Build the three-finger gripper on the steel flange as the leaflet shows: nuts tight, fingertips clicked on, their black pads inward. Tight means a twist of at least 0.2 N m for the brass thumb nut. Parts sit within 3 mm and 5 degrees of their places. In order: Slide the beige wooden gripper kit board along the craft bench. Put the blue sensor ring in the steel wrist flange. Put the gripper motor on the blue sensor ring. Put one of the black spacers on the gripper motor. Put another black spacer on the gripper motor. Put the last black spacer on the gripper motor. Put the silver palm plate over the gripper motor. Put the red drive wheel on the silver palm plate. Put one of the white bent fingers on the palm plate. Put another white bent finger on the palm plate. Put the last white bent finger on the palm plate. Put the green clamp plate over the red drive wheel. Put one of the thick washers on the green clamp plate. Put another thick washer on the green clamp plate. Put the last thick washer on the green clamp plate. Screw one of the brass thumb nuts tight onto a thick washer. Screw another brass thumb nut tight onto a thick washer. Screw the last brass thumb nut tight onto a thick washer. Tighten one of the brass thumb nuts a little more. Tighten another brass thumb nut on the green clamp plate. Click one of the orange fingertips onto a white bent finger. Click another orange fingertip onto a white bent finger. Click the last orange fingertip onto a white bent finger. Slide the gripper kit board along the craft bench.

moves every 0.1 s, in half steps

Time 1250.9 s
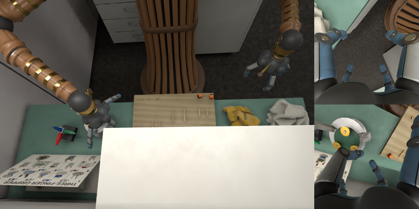C570 R410738317500600500590500457030t500475679i644500660m500524679r358500661e337633384 L613753380500600500400500502150t500585679i585500679m500416679r416500679e631688483

Ri502500498
hold
Rr499500499
hold
R498498502
hold
R498498504
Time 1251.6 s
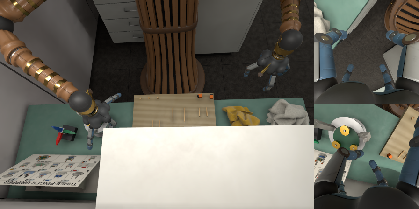C570 R410739317500600500590500457030t500475679i646500658m500525679r354500657e337633384 L613753380500600500400500502150t500585679i585500679m500416679r416500679e631688483

hold
hold
hold
Rt500496502i498500502m500505502r501500502
Rt500475507i490500508m500525507r510500508
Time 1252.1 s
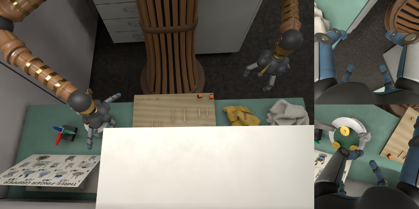C570 R410738318500600500590500457037t500472680i645500659m500528680r355500658e337633384 L613753380500600500400500502150t500585679i585500679m500416679r416500679e631688483

Rt500450507i478500515m500554507r522500515
Rt500435500i470500517m500569500r530500518
Rt500448495i475500513m500559493r526500513
Rt500467493
